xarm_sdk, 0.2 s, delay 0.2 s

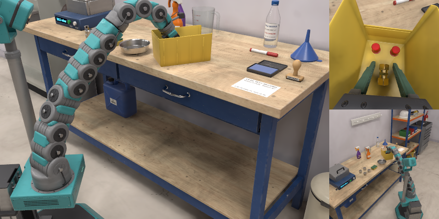R 657 300 677, 54 14 -83, 25 -97 0, 51. Camera 527 -1165 1194, 1 88 -48, 100 -3 -3
arm.set_servo_cartesian([656.8, 300.4, 677.2, 179.8, -34.1, 14.5])
arm.set_gripper_position(541)

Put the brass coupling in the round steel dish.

arm.set_servo_cartesian([656.6, 300.4, 676.9, 179.8, -34.0, 15.0])
arm.set_gripper_position(63)
